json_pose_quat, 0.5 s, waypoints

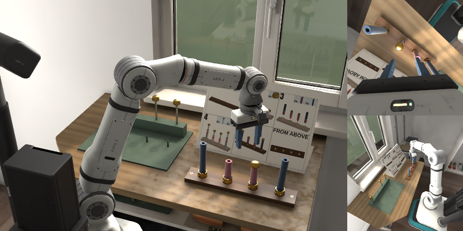R 405 -385 191, 1 0 -100, -64 77 -1, 55. Base. Camera -860 -609 1038, 81 31 -51, 35 -94 -1
{"arm": {"position": [0.405, -0.385, 0.191], "rotation": [0.006, -0.342, 0.940, -0.004], "gripper": 0.055}, "base": [0.000, 0.000, 0.000]}

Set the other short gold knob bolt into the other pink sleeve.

{"arm": {"position": [0.465, -0.207, 0.190], "rotation": [0.004, -0.235, 0.972, -0.002]}}
